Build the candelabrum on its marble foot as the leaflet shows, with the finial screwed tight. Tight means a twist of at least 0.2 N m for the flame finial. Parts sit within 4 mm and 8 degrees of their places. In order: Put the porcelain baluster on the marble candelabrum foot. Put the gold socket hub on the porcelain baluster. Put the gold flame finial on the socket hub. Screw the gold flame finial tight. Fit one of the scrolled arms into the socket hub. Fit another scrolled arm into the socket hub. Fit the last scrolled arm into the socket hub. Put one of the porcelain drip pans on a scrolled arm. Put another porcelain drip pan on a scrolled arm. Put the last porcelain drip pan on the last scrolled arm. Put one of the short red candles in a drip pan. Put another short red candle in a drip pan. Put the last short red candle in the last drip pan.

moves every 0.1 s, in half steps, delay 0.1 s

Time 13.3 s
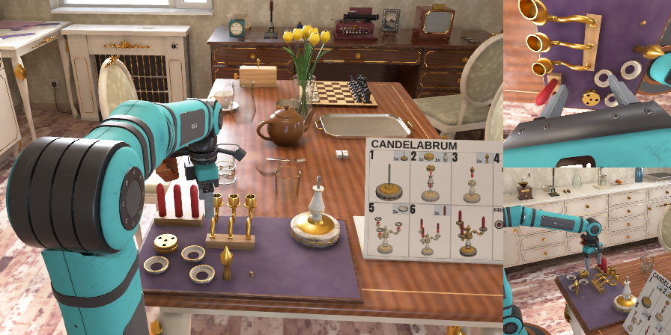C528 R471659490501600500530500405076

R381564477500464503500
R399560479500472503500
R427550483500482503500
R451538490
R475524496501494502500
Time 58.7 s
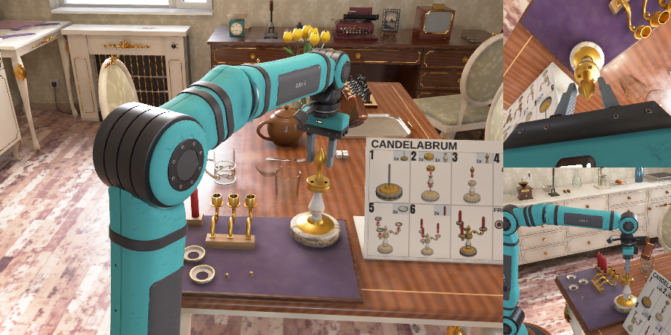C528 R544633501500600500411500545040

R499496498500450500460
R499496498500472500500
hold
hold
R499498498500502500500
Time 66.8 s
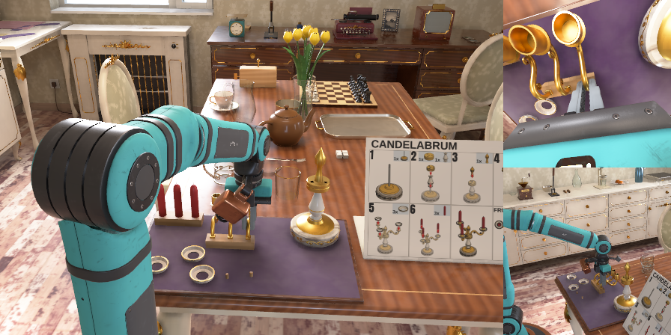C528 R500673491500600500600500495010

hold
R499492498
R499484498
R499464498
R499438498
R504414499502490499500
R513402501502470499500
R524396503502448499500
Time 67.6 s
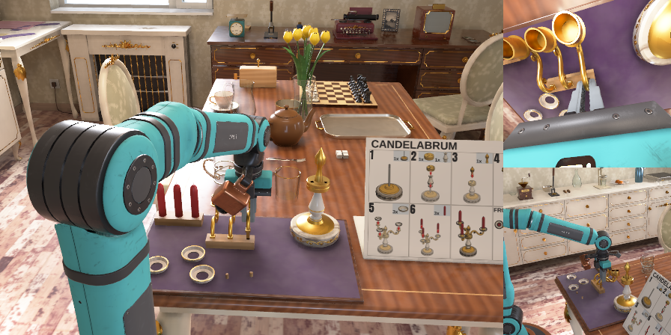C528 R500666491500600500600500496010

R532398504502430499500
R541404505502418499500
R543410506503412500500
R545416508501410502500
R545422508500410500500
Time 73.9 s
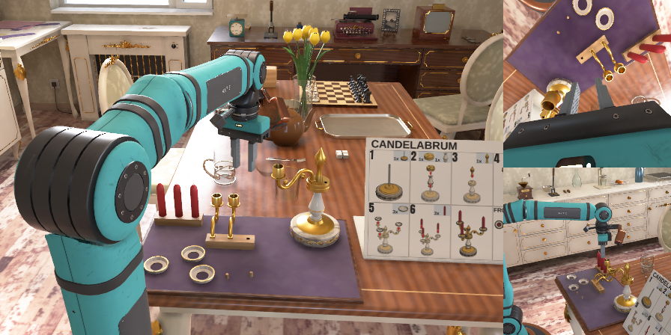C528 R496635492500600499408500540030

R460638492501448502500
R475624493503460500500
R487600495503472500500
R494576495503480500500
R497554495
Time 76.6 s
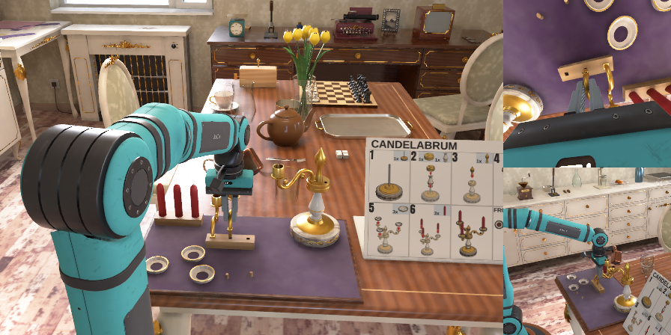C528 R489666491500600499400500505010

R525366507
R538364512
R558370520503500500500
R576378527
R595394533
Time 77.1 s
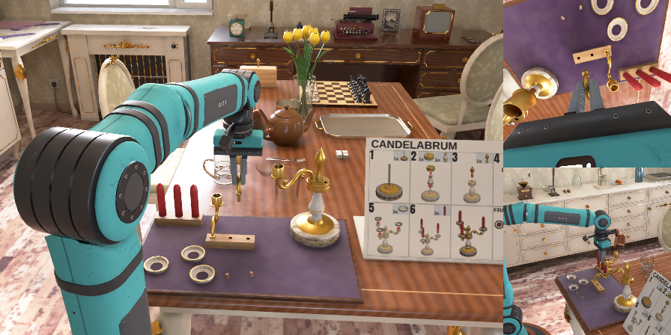C528 R496640494500600501400500505010

R608408538502500499500
R619428543
R628446546502500499500
R632470548
R634490547502500499500
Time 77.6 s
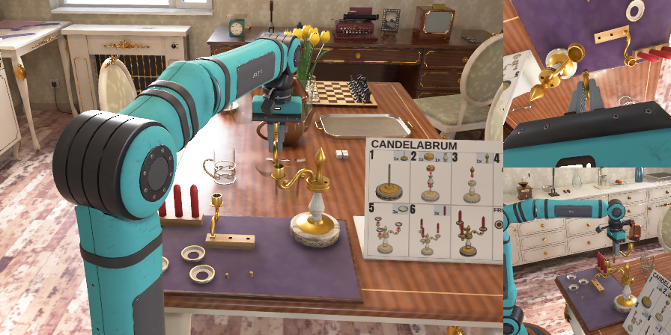C528 R519624503499600502400499505010

R618514542
R596530532
R563538519
R536536509
R514522502
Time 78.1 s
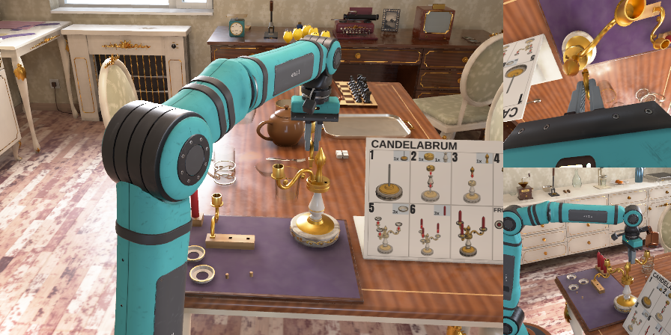C528 R540628510499600502400499505010

hold
R499502498502500499500
hold
hold
hold
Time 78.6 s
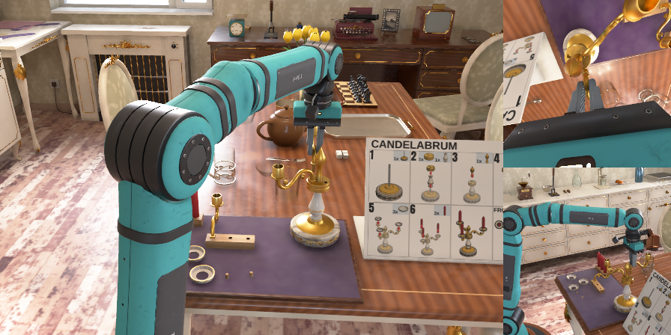C528 R541631511500600502400500505010

R500498497
R504498495
R507500493
R509500491
R509500491
R509500491
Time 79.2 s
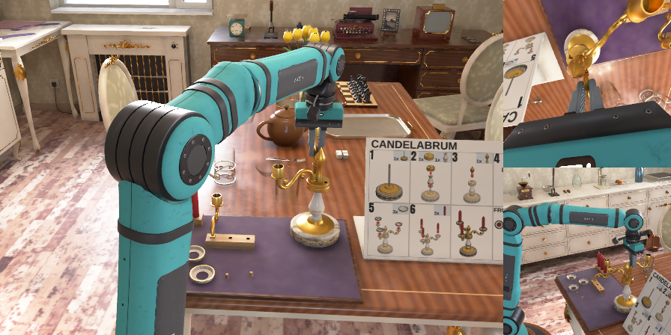C528 R542631510500600502400500505010

R507500493
R508500494
R507502495
R504504495
R502506496
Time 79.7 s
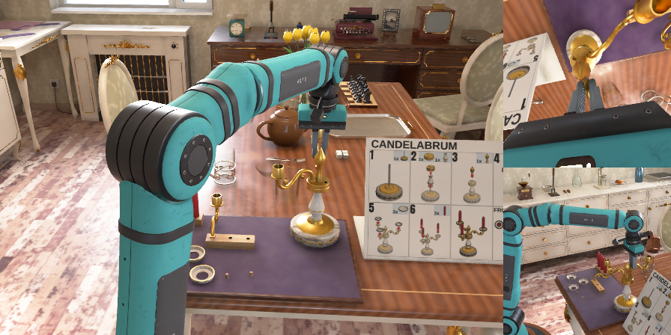C528 R544632509500600502400500505010

R499508496
R500508497
R498510497
R499510498
R498510497
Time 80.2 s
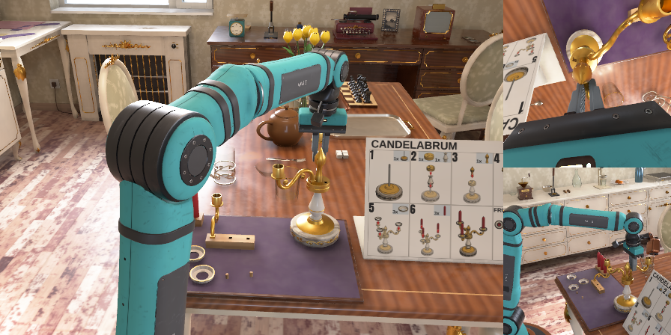C528 R544635509500600502400500505010

R499510498
R499510498
R499510498
R498508497
R498506497
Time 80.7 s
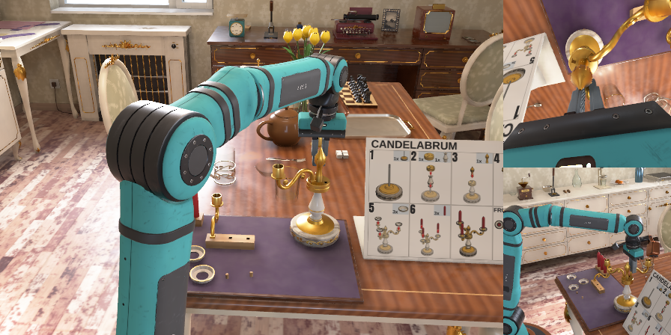C528 R544638509500600502400500505010

hold
hold
R499500498500502500518
hold
hold
hold
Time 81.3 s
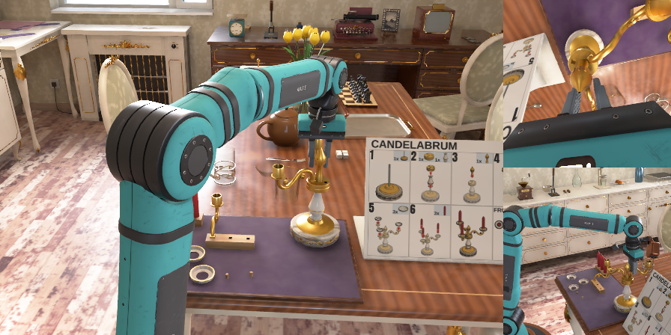C528 R544638509500600502400500506028

R499496496
R499492496
R499484496
R499468498
R499450498500500500505
R493426497503500500500
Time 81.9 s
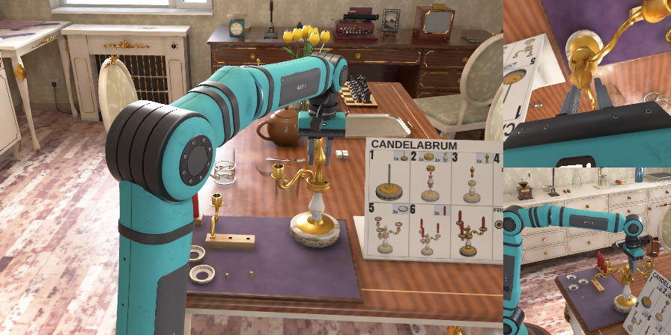C528 R544636509500600502400500506028

R484408494
R462404488506498501500
R434418480507498500500
R403456473509500499500
R376498468509500499500
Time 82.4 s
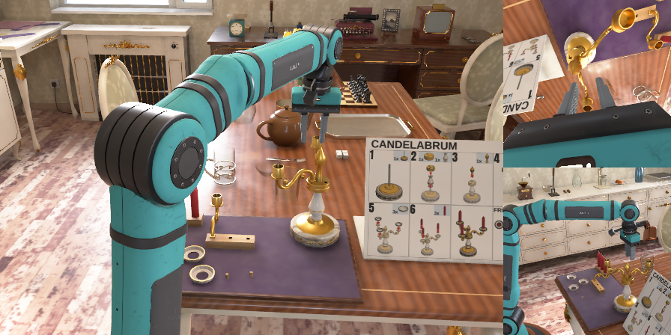C528 R537620507500600505400500505033

R362538465510500500503
R361564464513500501500
R368580466513500501495
R374590467514500500500
R379598471513500501500
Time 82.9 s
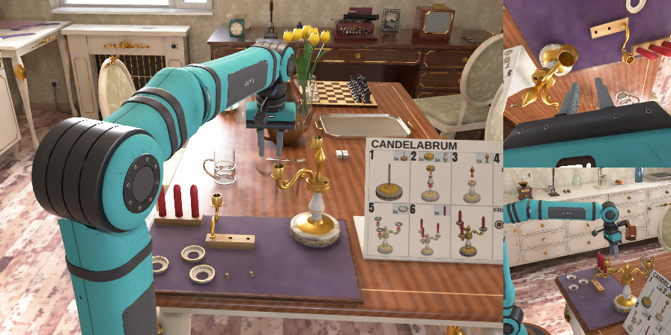C528 R511629501501599513400500506030

R384602472513500501500
R387606472513500501500
R393608473513500501500
R404606475510500500500
R419598479508500501500
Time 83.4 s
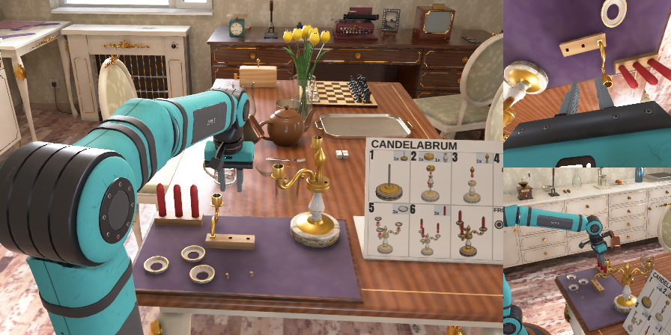C528 R487651496502598521400501506030

R442578484
R464558491
R484538494503500500500
R493530497
R498528497
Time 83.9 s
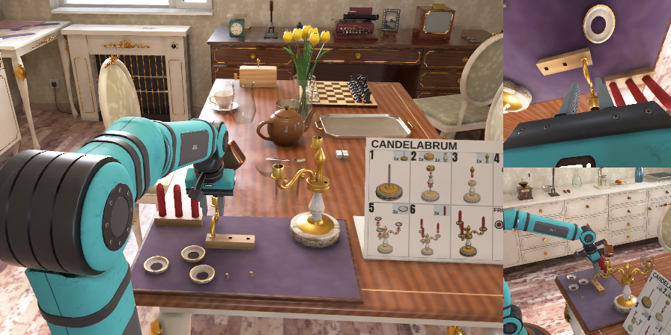C528 R478665494502597524400500506030

R499530498
R499530498
R499528498
R499520498
R499512498
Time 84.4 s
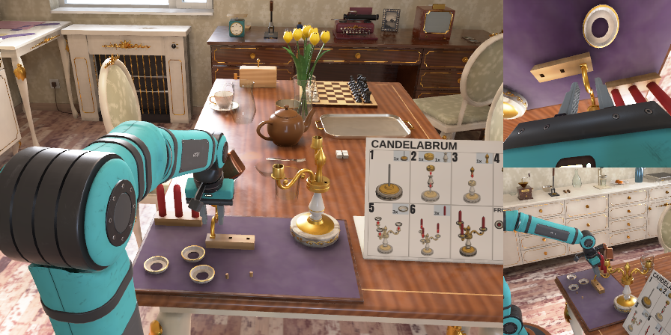C528 R478671494502597524400500506030

hold
hold
hold
R500498497500500500470
hold
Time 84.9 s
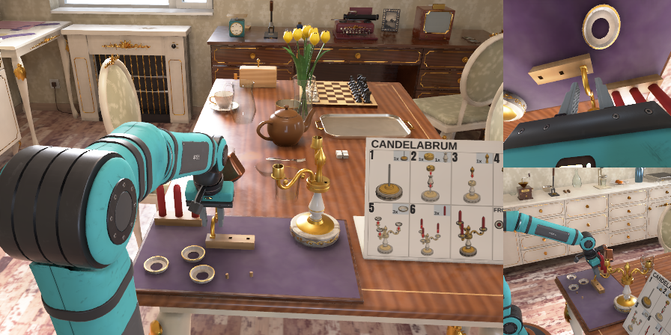C528 R478673494502597524400500506028

hold
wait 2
R499488498
R500476500
R499452498
R499432498
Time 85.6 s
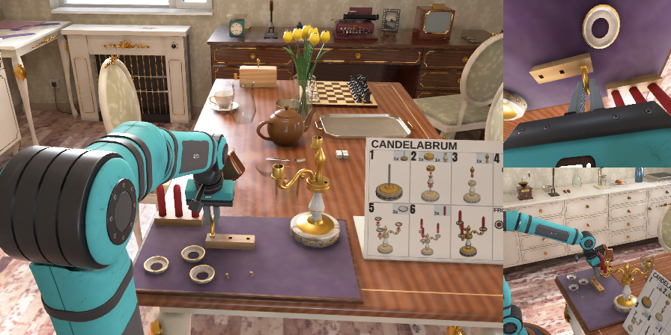C528 R478671494501597524400500506009

R499416498
R498404497
R499398498
R500392497500502500500
R506382498500514500500
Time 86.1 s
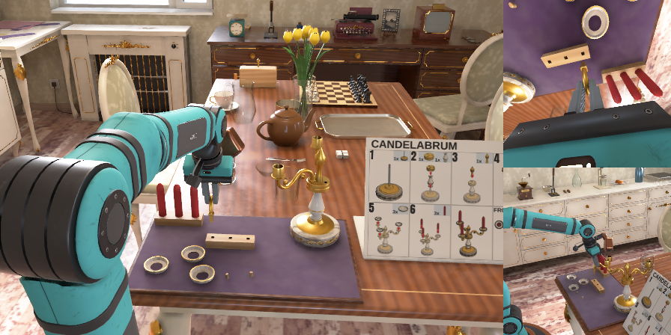C528 R477654494502597524400500506009

R513368501500532500500
R524356500502552499500
R534352500502566499500
R547354501502578499500
R558358503502586499500
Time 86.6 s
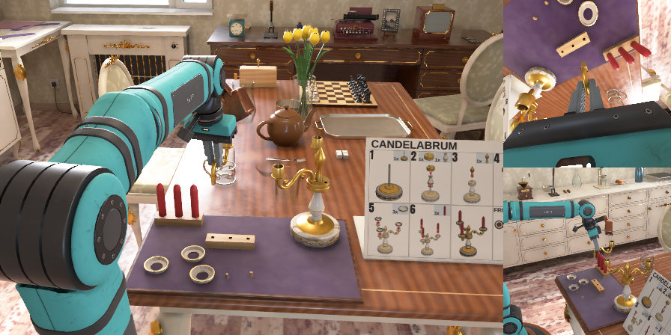C528 R482627494508597523406500534009

R568368503502590499500
R576376503502592499500
R584388501500592497500
R593396500499592498500
R602406501499592498500
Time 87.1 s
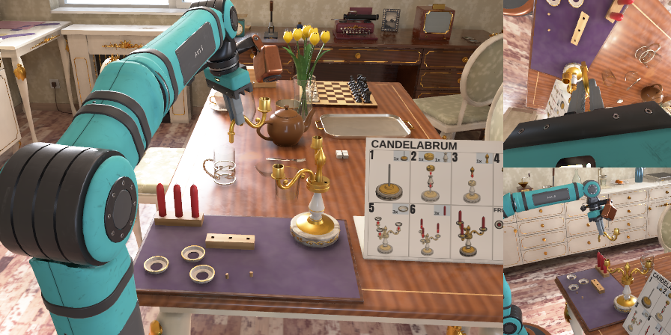C528 R496601495521597514445499583009

R609414501499594498500
R618428504498594497500
R628442505498592497500
R639468506498590497500
R648496508498586497500
